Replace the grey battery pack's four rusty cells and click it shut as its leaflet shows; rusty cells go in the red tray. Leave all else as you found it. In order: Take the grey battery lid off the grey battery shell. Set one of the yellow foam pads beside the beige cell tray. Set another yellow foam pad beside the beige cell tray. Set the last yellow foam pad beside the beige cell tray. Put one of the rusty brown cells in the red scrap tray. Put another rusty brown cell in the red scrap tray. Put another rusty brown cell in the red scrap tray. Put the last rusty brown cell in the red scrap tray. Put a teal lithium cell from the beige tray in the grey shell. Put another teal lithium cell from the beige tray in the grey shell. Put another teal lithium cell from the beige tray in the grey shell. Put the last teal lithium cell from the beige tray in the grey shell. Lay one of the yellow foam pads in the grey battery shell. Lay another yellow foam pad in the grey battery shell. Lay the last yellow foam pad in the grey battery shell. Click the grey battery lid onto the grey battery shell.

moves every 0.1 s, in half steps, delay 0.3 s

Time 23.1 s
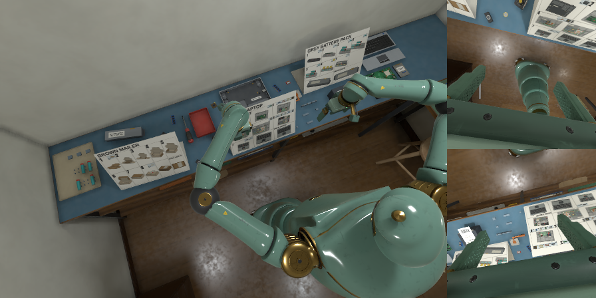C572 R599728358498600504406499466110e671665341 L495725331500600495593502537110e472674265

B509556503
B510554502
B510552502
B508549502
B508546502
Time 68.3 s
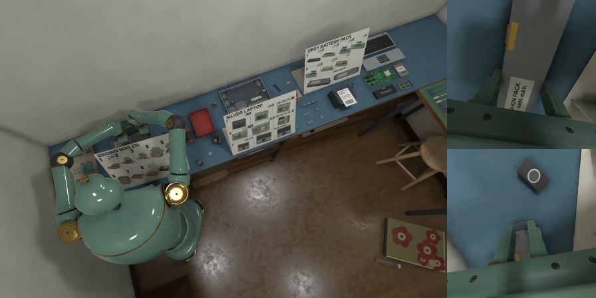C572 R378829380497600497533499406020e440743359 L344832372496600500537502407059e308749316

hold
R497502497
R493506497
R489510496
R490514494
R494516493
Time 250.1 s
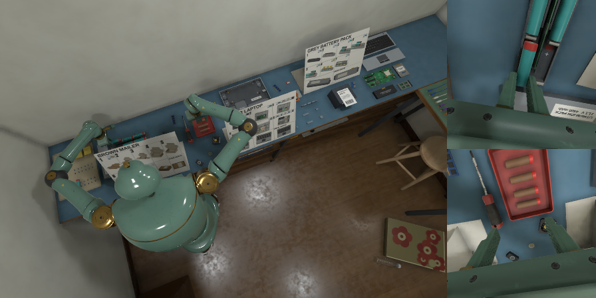C572 R461802388502600496594499533073e524748356 L317827368495600500536502407017e297762299

L499504497
L501506498
L501506498
L500508500
L500512500501500496500
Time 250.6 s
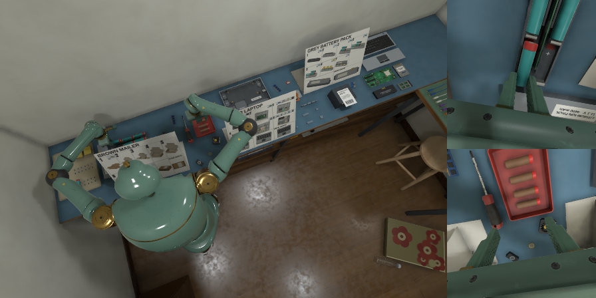C572 R461802388502600496594499533073e524748356 L317829368492600499535502406017e297762300

L500516500502500494500
L501516498500500494500
L499518497500500496500
hold
hold
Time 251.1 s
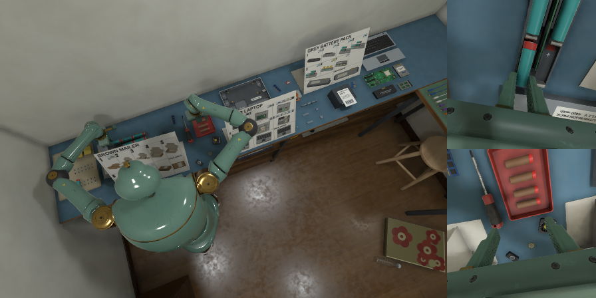C572 R461802388502600496594499533073e524748356 L317830368494600500535503406017e297764300

L499512497
L499506497
L499504497
L499500497501500498500
L499498497503500493500
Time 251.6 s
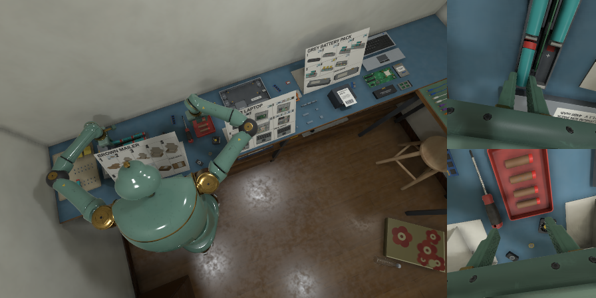C572 R461802388502600496594499533073e524748356 L317830368495600500535502406017e297764299

L501498498505500487500
L502498501506500485500
L500498500505500487500
L500498500503500493500
hold
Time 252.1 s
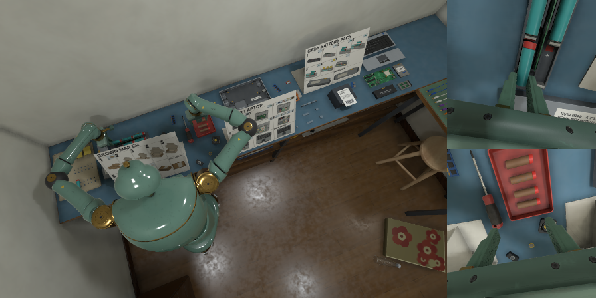C572 R461802388502600496594499533073e524748356 L317830368503600503535502406017e295765297

hold
L501502498
L501504498
L500504500
L500506500
hold
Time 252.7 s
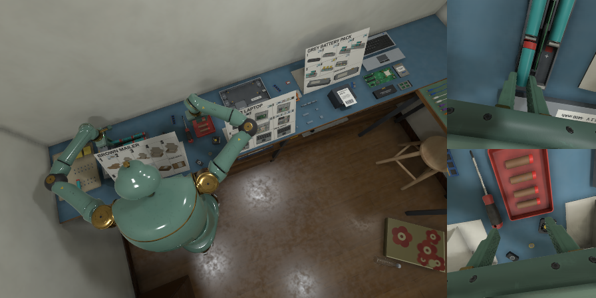C572 R461802388502600496594499533073e524748356 L317830368507600504535502406017e294766296

hold
hold
L499500497
L499502497
L499504497
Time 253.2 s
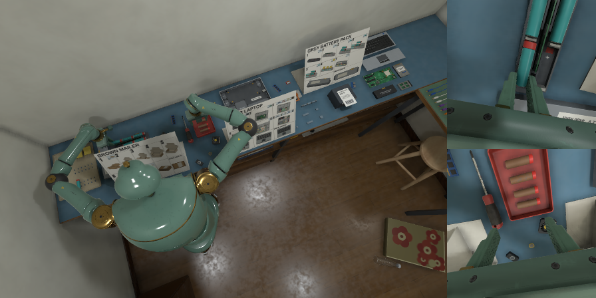C572 R461802388502600496594499533073e524748356 L317831368507600504535502406017e294767296

L498504499
L499504497
L499502497500500500514
L499500497500500500505
hold
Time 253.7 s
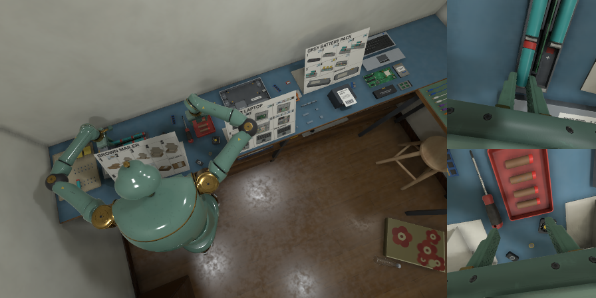C572 R461802388502600496594499533073e524748356 L317832368507600504535502406017e294767296

hold
hold
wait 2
L500494500
L500488500500500500505
L502476501
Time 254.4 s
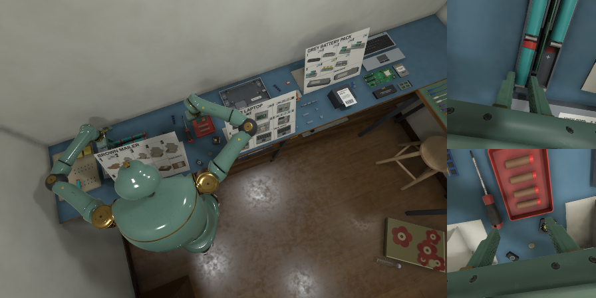C572 R461802388502600496594499533073e524748356 L317832368507600504535502406022e294767296

L503466499500500500497
L503476499
hold
hold
hold
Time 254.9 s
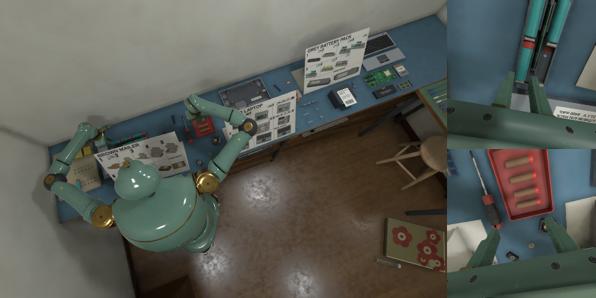C572 R461802388502600496594499533073e524748356 L317826368507600505535502406024e294764295

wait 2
L489484489498498506500
L478470479496496511500
L473464470494492515500
L467466463494486515500
L464476456494476509500e485474462
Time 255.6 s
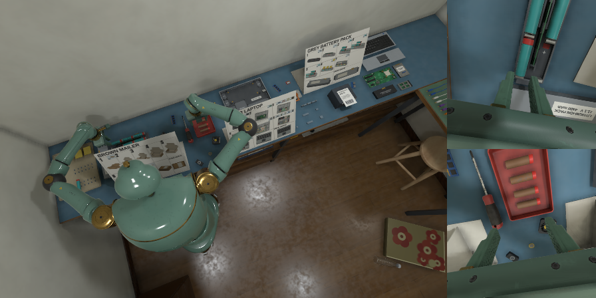C572 R461802388502600496594499533073e524748356 L315823366503600503537502407024e294762294

L462486449497470501500e480482451
L461492450500466500500
L464496456500466500500
L466498456498466499500
L466498456498466499500
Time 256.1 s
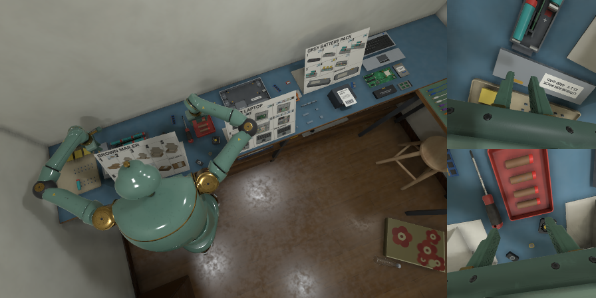C572 R461802388502600496594499533073e524748356 L304818354496600500557502418024e289757283

L467498457500468500500
L467498457500468500500
L468498455498466499500
L466498455497466501500
L470500456499468502500
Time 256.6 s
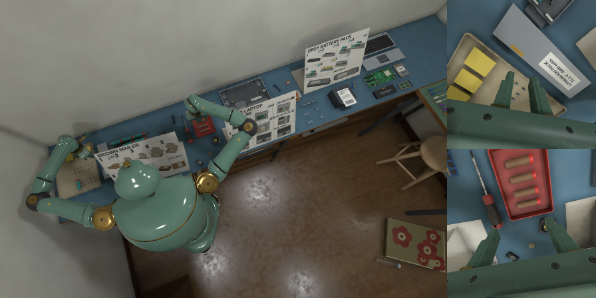C572 R461802388502600496594499533073e524748356 L294817341496600499580502440024e285757270

L476500456500468500500
L482502452500466500500
L485504451500466500500
L486502449500466500500
L484504447498468499500
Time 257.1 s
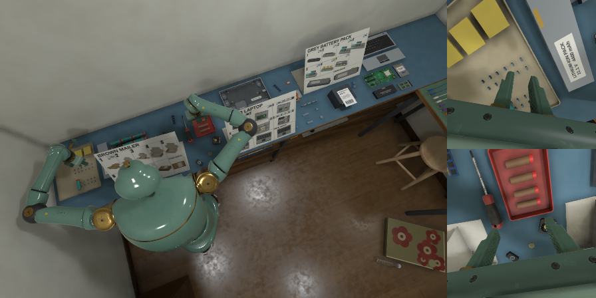C572 R461802388502600496594499533073e524748356 L287818327497600497596502473024e284760257

L484504447498468499500
L488502448500466500500
L487504450500466500500
L486506449498468499500
L486506447498468499500
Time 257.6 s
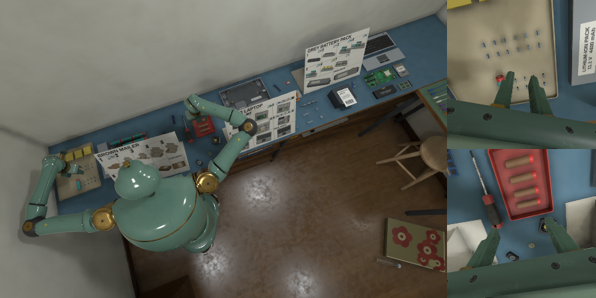C572 R461802388502600496594499533073e524748356 L283819312498600497600502505024e285764242

L485508445500468500500
L489518451500472500500
L491526462498478499500
L492532476498488499500
L496534483500496500500
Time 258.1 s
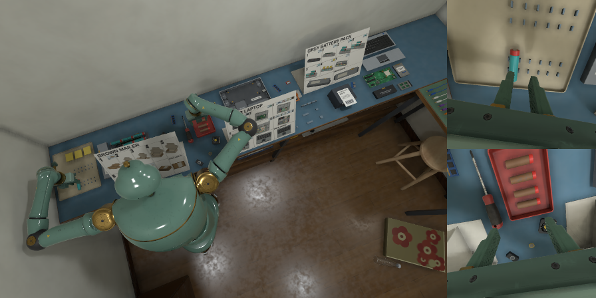C572 R461802388502600496594499533073e524748356 L280821299500600496595502532024e288770229

L499520491
hold
L500500500
hold
Re499490497 Le499486502
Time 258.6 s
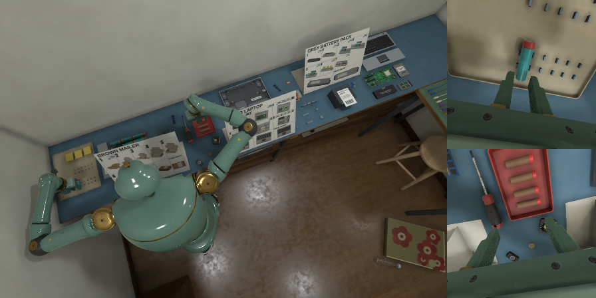C572 R461802388502600496594499533073e524748356 L279828295500600496593502537024e290771225

L501504498
L501510496
L501514496
L500512500
L500512500
L501512498
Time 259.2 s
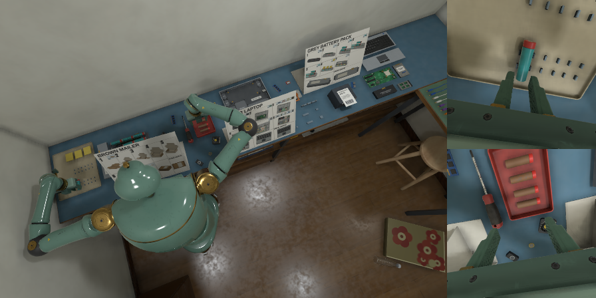C572 R461802388502600496594499533073e524747356 L279830294500600496593502537024e290770225

L501508498
hold
hold
L500500500500500500493
hold
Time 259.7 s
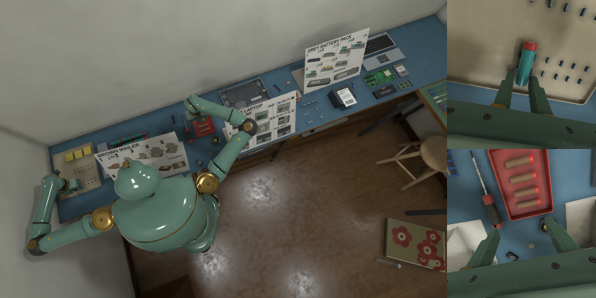C572 R461802388502600496594499533073e524747356 L279833294500600496593502537024e290770225

L501500498500500500493
hold
L501498498500500500493
hold
hold
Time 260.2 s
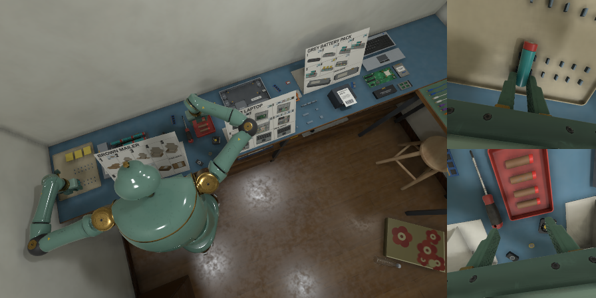C572 R461802388502600496594499533073e524747356 L279833294500600496593502537017e290770225

L500484500
L500468504
L498450516
L495438530
L495444541500504500500
L499460547500512500500
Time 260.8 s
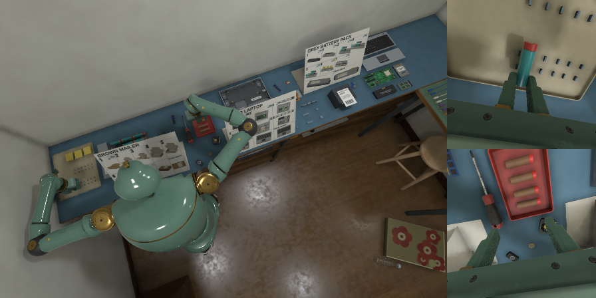C572 R461802388502600496594499533073e524747356 L278826296500600496593502537017e289769226

L507476554500522500500
L516488558499530502500
L519496557500534500500e488476553
L519498555502534501500
L519498555502534501500
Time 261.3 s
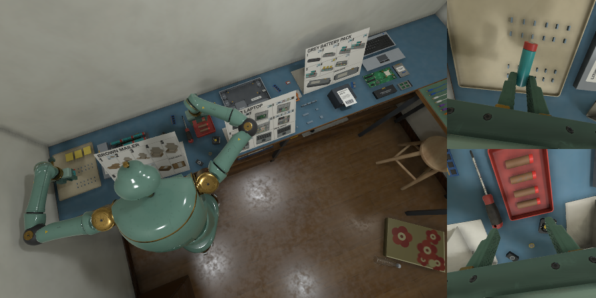C572 R461802388502600496594499533073e524747356 L280817312499600495598502519017e285764240

L519498555502534501500
L520498557502534501500
L521498556500534500500
L520498553500534500500e502486555
L521500551502534501500
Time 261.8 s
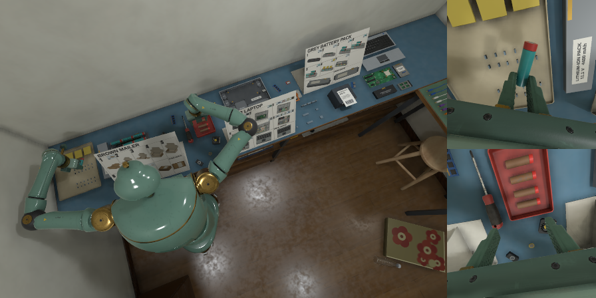C572 R461802388502600496594499533073e524746356 L285816328498600496599502486017e284760256

L525498546502534501500
L531498540502534501500
L538502534500534500500
L542504529500534500500
L543504528501534498500
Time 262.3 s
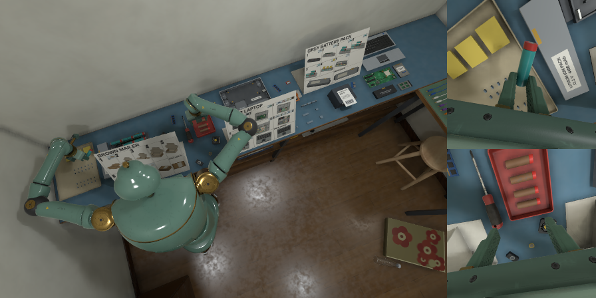C572 R461802388502600496594499533073e524746356 L291816340496600497590502457017e285757270

L544504526501534498500
L542500525502534501500
L542500523502534501500
L544502524500534500500
L545502526500534500500
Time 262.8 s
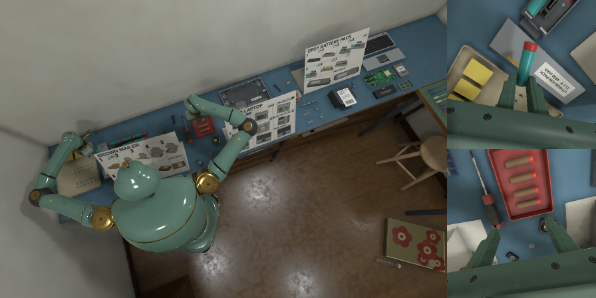C572 R461802388502600496594499533073e524746356 L303818349496600498571502430017e288758279

L543504528500534500500e514498536
L541508527501534498500
L537518521501528498500
L528530515502518501500
L518534509502510501500
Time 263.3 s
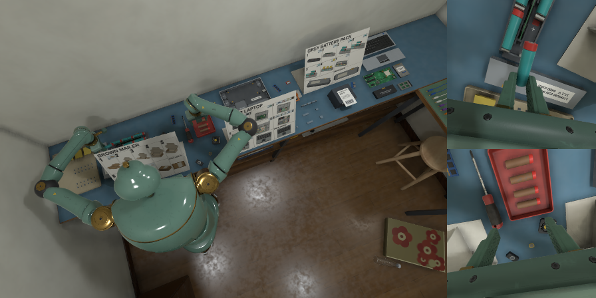C572 R461802388502600496594499533073e524746356 L316820358496600500542501409017e292759289

L509530506
L504518501
hold
L501500498
hold
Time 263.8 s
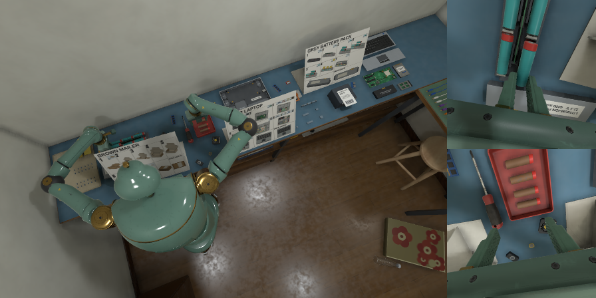C572 R461802388502600496594499533073e524746356 L320827360496600501536502407017e293763293

hold
L499504497
L499508497
hold
L500500500
hold
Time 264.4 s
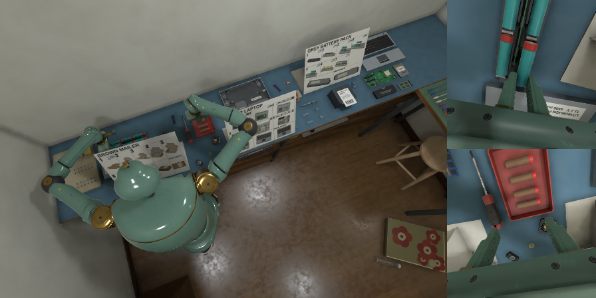C572 R461802388502600496594499533073e524746356 L320828360496600501536502407017e293764293

hold
L501500498
L503502497
L503502497
L503502499
L502504501
hold
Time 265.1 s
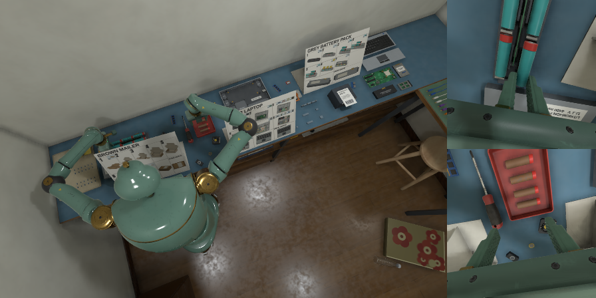C572 R461802388502600496594499533073e524746356 L320829360496600501536502407017e293764293

L500502500
hold
hold
hold
L501500498
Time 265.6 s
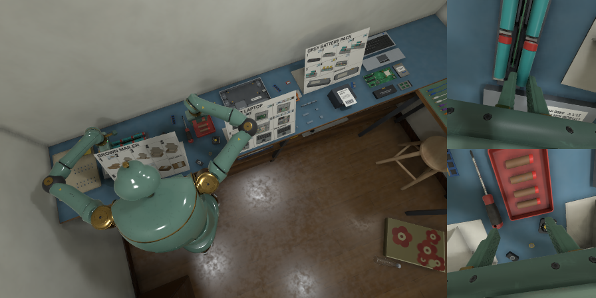C572 R461802388502600496594499533073e524746356 L320830360496600501536502407017e293765293

L501504498
L500506500
L499506502
L500504500
L500504500500500500500
